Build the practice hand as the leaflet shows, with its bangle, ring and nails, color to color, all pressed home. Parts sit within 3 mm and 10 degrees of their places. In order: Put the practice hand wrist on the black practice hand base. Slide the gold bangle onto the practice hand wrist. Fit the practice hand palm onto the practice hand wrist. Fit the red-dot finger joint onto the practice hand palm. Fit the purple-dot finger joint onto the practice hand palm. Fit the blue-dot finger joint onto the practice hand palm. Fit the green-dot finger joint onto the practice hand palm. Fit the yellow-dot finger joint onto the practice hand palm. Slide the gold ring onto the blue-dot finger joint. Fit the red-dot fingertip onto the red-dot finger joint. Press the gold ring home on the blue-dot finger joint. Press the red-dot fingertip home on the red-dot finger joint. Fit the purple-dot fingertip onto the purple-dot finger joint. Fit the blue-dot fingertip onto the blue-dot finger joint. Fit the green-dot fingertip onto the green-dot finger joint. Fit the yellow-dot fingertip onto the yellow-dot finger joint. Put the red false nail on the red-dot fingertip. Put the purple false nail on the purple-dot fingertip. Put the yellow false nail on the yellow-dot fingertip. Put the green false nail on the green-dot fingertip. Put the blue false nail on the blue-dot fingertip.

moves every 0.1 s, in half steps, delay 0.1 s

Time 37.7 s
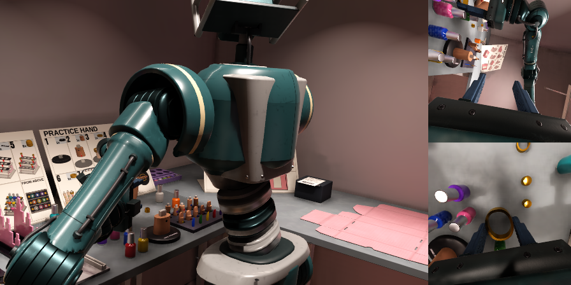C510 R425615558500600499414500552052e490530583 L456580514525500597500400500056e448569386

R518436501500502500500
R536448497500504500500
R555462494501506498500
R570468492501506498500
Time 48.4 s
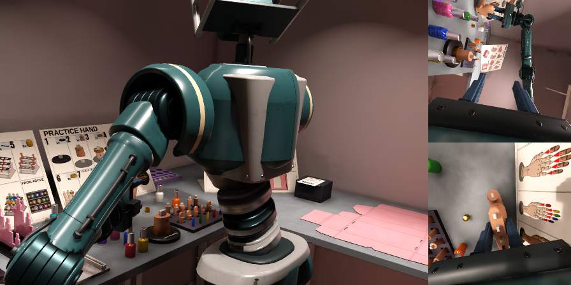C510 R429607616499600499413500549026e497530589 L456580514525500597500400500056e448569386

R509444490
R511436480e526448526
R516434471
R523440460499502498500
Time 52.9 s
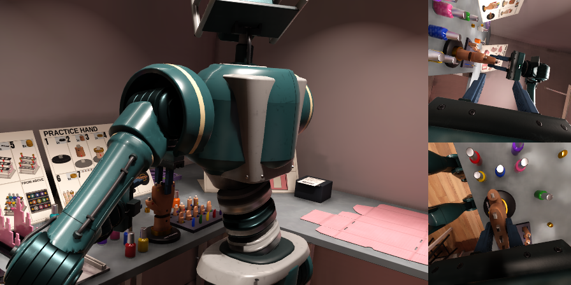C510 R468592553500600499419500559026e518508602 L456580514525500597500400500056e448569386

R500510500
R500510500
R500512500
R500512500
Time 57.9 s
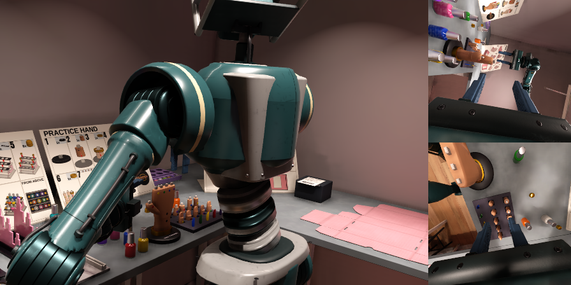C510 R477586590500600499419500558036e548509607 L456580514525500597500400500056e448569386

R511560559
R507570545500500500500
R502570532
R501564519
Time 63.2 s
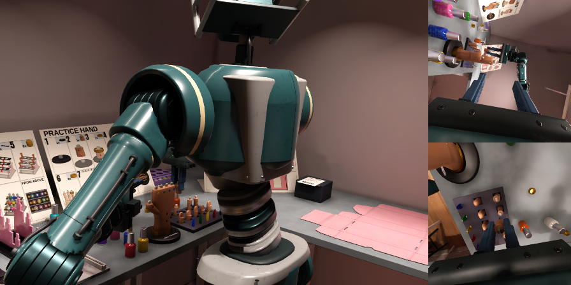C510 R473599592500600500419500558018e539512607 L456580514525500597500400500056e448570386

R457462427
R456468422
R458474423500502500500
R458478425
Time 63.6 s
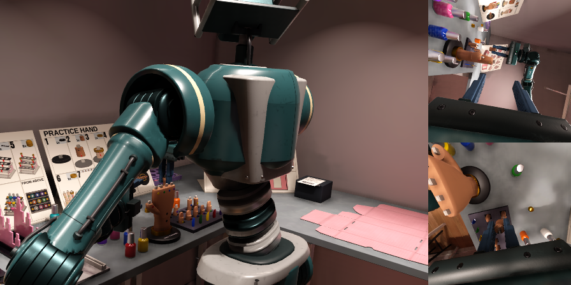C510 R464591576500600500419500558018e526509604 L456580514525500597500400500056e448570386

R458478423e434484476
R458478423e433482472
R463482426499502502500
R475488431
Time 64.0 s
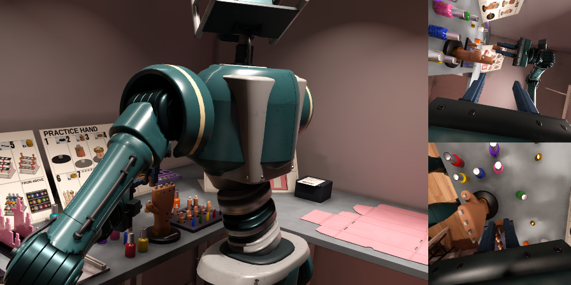C510 R455586560500600500419500559018e512506599 L456580514525500597500400500056e448570386

R491492440
R504494445
R518500449
R522506454
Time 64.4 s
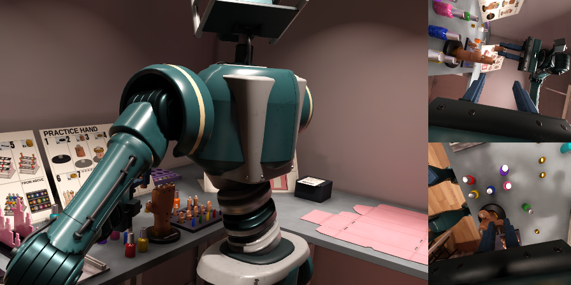C510 R454585547499600500420500560018e505505595 L456580514525500597500400500056e448570386

R520512464
R517514475
R511514488
R507512496
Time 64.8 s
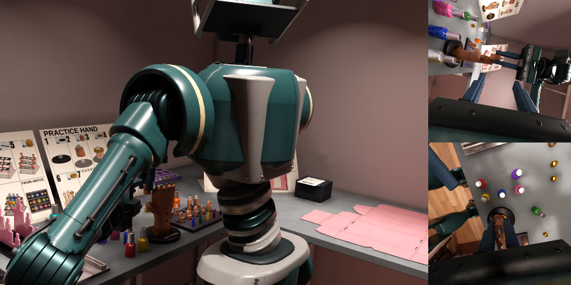C510 R458587540499600500420500560018e503507594 L456580514525500597500400500056e448570386

R504510499
R502508501
hold
hold
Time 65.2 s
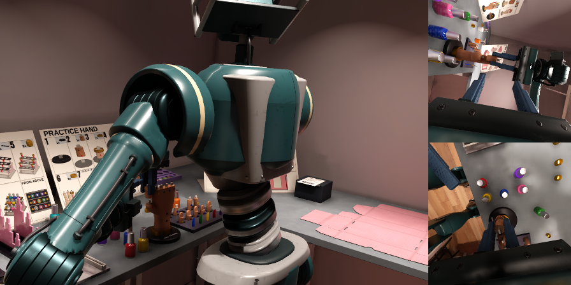C510 R458589540499600500420500560018e503507594 L456580514525500597500400500056e448570386

hold
R500502500
R500504500
R502506501
R504508501
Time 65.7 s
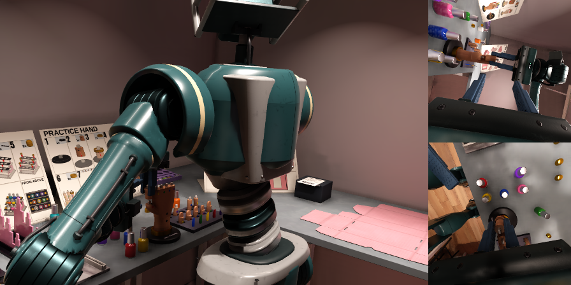C510 R458590540499600500420500560018e503508594 L456580514525500597500400500056e448570386

R504510501
R502510501
R499508502
R499508502
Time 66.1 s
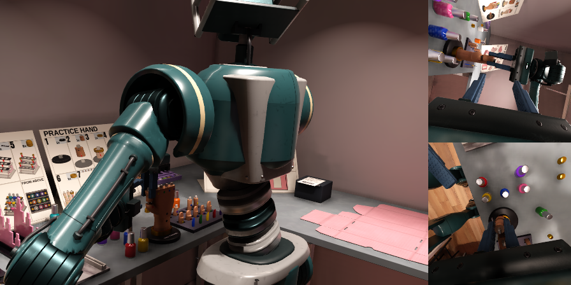C510 R459592540499600499420500560018e503509594 L456580514525500597500400500056e448570386

R499508502
hold
R500502500
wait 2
R500504500
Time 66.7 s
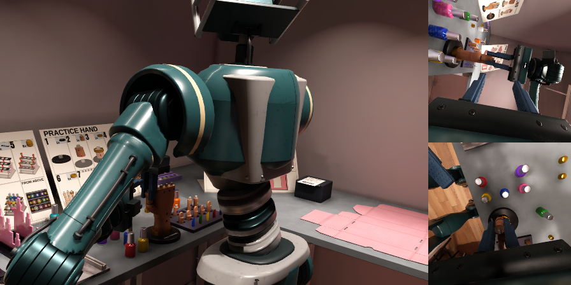C510 R459593540499600500420500560018e503510594 L456580514525500597500400500056e448570386

R502506501
R502508501e497498497
R502510499
R502512499
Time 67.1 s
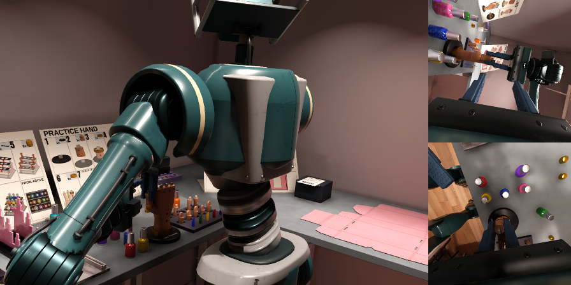C510 R459594540499600500420500560018e502509594 L456580514525500597500400500056e448569386

R502514499
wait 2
R502514501
R502510501
R502506501
R502502501
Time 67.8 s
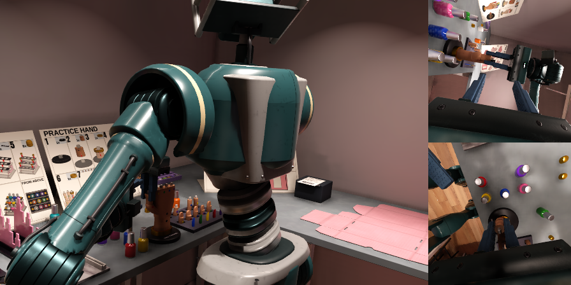C510 R459594540499600500420500560018e502509594 L456580514525500597500400500056e448570386

R502498501
hold
L500500500
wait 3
R500500500
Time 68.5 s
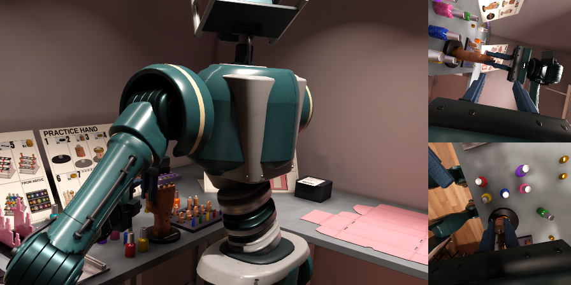C510 R459594540499600499420500560018e503509594 L456580514525500597500400500056e448570386

R500502500
hold
R500504500
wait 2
R499504502500500500515
R499504502500500500514
R500502500
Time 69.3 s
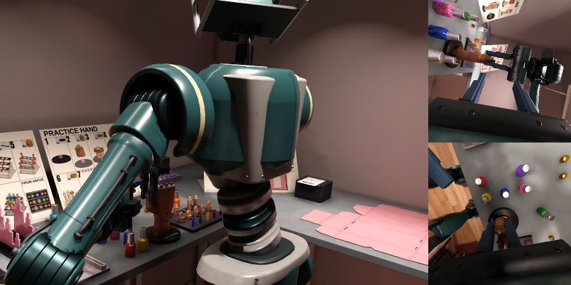C510 R459594540500600500420500560030e502510594 L456580514525500597500400500056e448570386

hold
hold
hold
R500494500
R500486500
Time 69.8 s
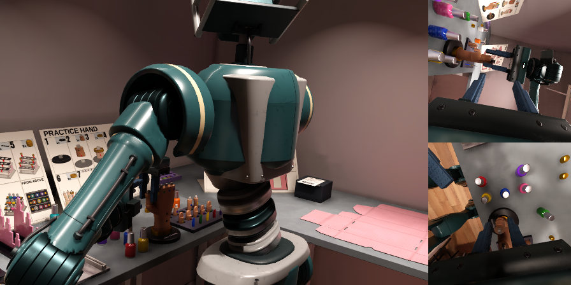C510 R459594540500600500420500560032e503509594 L456580514525500597500400500056e448570386

R500474500
R498462501
R496454509
R492454521
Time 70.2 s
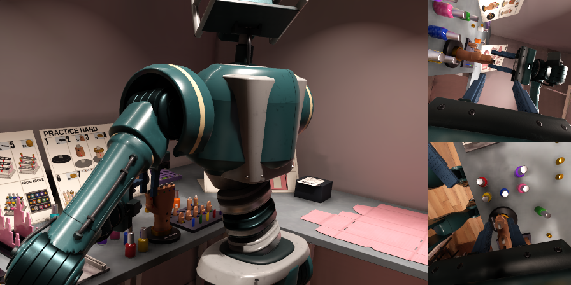C510 R459588540500600500420500560032e505505594 L456580514525500597500400500056e448570386

R493464542
R493474558
R500488572
R508502579e551500526
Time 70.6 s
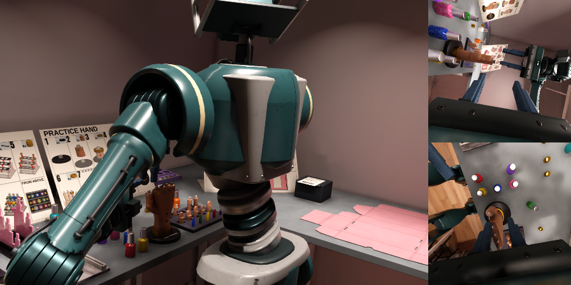C510 R457580550499600500420500560032e513504599 L456580514525500597500400500056e448570386

R517514583
R526520583
R532524585
R535524586500498500500
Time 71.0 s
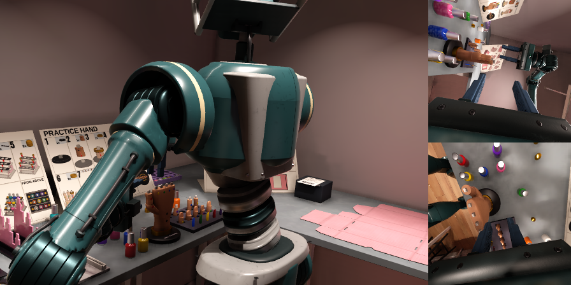C510 R462583568500600499420500560032e526506604 L456580514525500597500400500056e449569386

R536524582
R535526578
R531532570
R526538559500498500500e532514504
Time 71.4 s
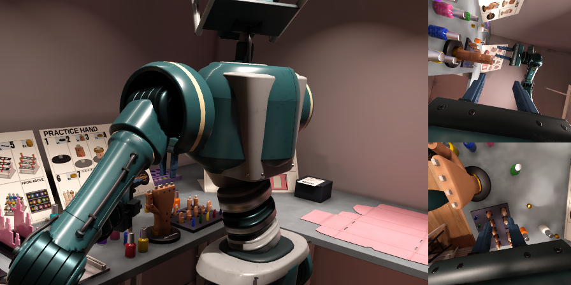C510 R469589585500600499419500559032e539510607 L456580514525500597500400500056e449569386

R519548544
R514558533
R509564521
R503562513
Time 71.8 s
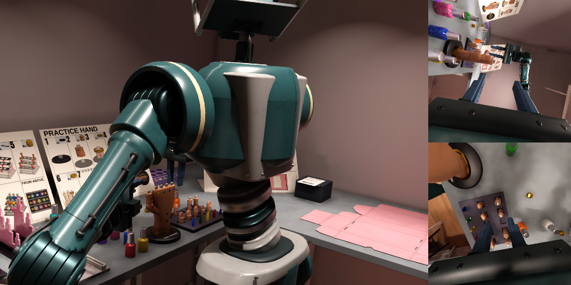C510 R473600594500600499419500558032e541515607 L456580514525500597500400500056e449569386

R501552504
R502540501
R502526501
R500516500
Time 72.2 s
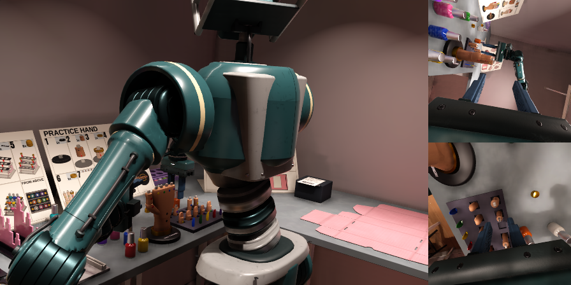C510 R474610595500600499419500558032e539519607 L456580514525500597500400500056e449569386

R500508500
hold
hold
hold
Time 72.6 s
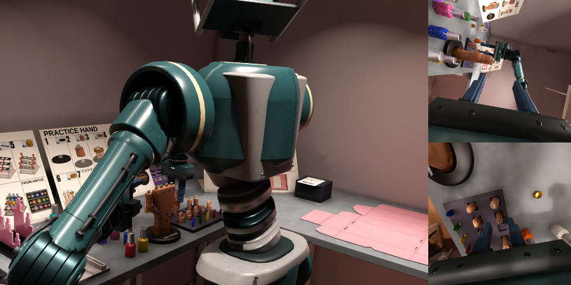C510 R474612595500600499419500558032e539519607 L456580514525500597500400500056e449569386

R502504501500500500496
R502508501
R501516502
R501522502
R503526503
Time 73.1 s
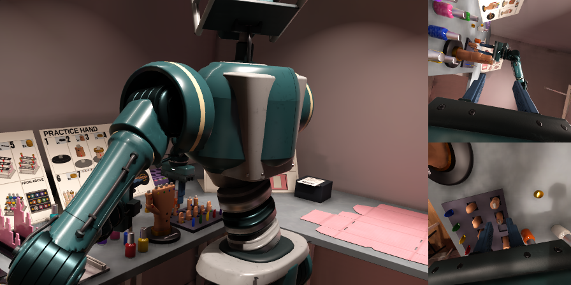C510 R474614595500600499419500558028e538521607 L456580514525500597500400500056e449569386

R503528503e488506499
R501528502
R499526502
R500520500
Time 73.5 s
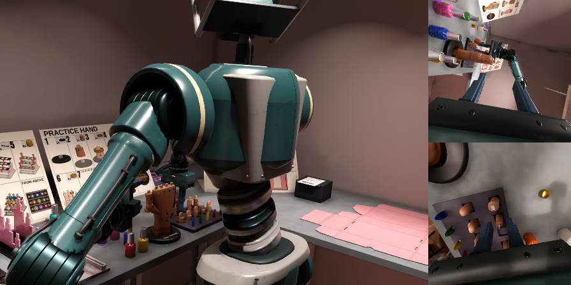C510 R475620596500600499419500558028e536523607 L456580514525500597500400500056e448570386

R500512500
hold
hold
hold
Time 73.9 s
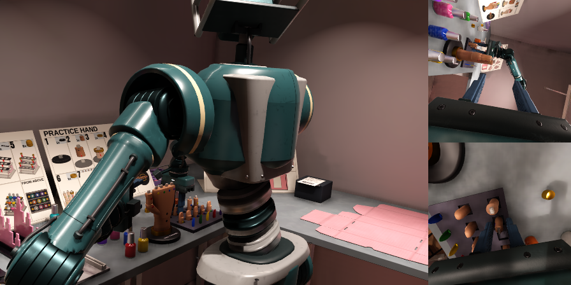C510 R475622596500600499419500558028e536524607 L456580514525500597500400500056e448569386

R500500500500500500480
hold
hold
hold
hold
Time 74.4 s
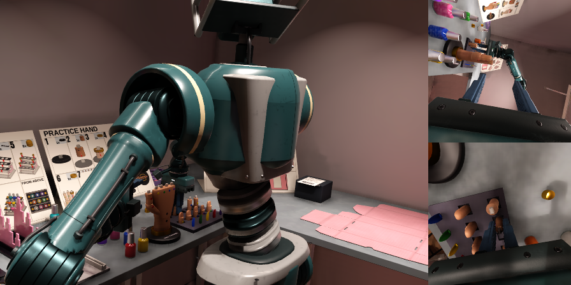C510 R475622596500600499419500558014e536524607 L456580514525500597500400500056e448570386

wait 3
R500494500
R501486498
R500474500
R500464500
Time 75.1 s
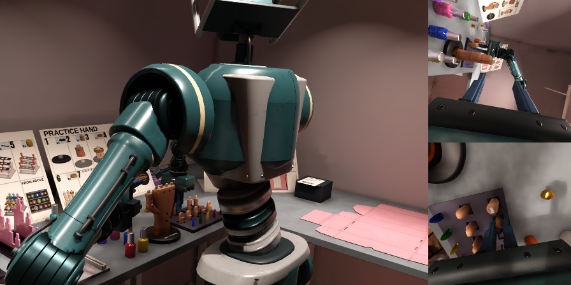C510 R475621596500600499419500558014e537522607 L456580514525500597500400500056e448570386

R500454500
R501448498
R498440491
R499432481
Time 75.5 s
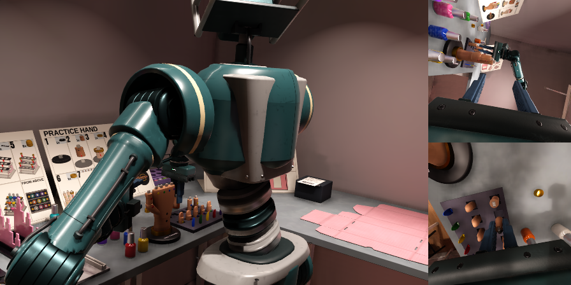C510 R475610595499600499419500558014e540518607 L456580514525500597500400500056e448570386

R499426473
R497424464e503464497
R493428457
R490432452
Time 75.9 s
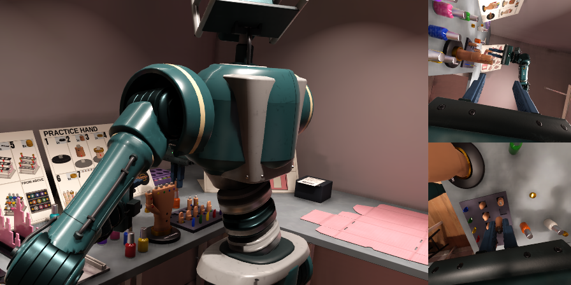C510 R474596590499600499419500558014e542512607 L456580514525500597500400500056e448570386

R489436446501502498500
R491444440
R496456435
R503464435500502500500
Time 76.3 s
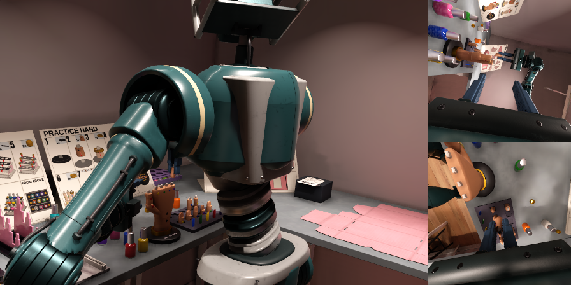C510 R472583579500600500419500559014e539506606 L456580514525500597500400500056e448570386

R504476439
R506486446
R507500456498500499500
R509510467
